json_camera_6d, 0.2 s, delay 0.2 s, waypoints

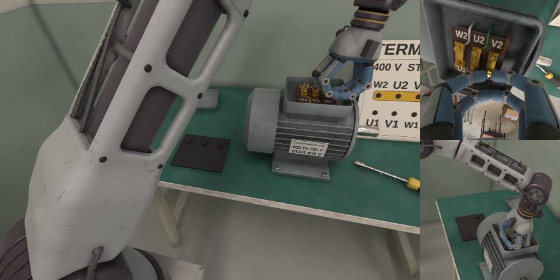R 294 -103 528, -12 82 57, 99 9 7, 4, tips 19 -11 131, 18 9 130, -18 6 130, -18 -6 129. Base. Camera 535, -7 -73 -68
{"arm": {"position": [0.294, -0.103, 0.528], "rotation": [-0.004, -0.571, 0.821, 0.993, 0.094, 0.070], "gripper": 0.004, "thumb": [0.019, -0.011, 0.131], "index": [0.018, 0.009, 0.130], "middle": [-0.018, 0.006, 0.130], "ring": [-0.018, -0.006, 0.129]}, "base": [0.000, 0.000, 0.000]}

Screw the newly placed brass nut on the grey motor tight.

{"arm": {"position": [0.291, -0.101, 0.529], "rotation": [0.160, -0.572, 0.804, 0.978, 0.205, -0.048], "gripper": 0.000, "thumb": [0.019, -0.007, 0.129], "index": [0.018, 0.004, 0.128], "middle": [-0.018, 0.003, 0.128], "ring": [-0.018, -0.003, 0.128]}, "base": [0.000, 0.000, 0.000]}
